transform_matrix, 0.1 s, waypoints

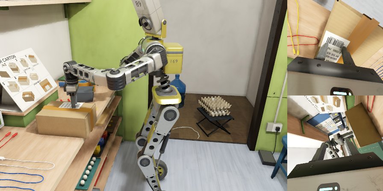R 393 37 199, 79 61 7, -9 23 -97, 60. L 509 246 127, 1 0 -100, -3 100 0, 44. Base. Camera 239 1469 675, -8 -92 -38, -100 9 1
right matrix: 0.605 -0.092 0.791 0.393 -0.760 0.229 0.608 0.037 -0.237 -0.969 0.069 0.199; gripper: 0.060
left matrix: -1.000 -0.031 0.005 0.509 -0.031 1.000 0.002 0.246 -0.006 0.001 -1.000 0.127; gripper: 0.044
base: 0.000 0.000 0.000

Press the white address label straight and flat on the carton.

right matrix: 0.608 -0.091 0.789 0.393 -0.758 0.230 0.611 0.037 -0.237 -0.969 0.071 0.199
left matrix: -0.999 -0.039 -0.003 0.507 -0.039 0.999 -0.006 0.247 0.003 -0.006 -1.000 0.130
